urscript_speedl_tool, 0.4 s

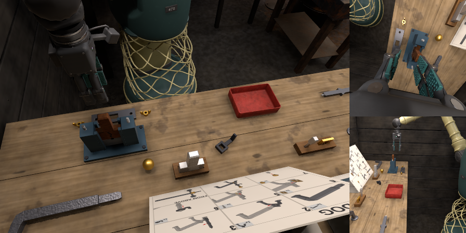R -185 406 341, 1 100 0, 21 0 -98, 44. Base. Camera 629, 1 84 54, 100 -1 0

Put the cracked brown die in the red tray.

speedl(in_tool([-0.002, 0.072, 0.143, 0.00, 0.00, 0.00]), a=5)
rq_move(155)
set_base([0.000, 0.000, 0.000])
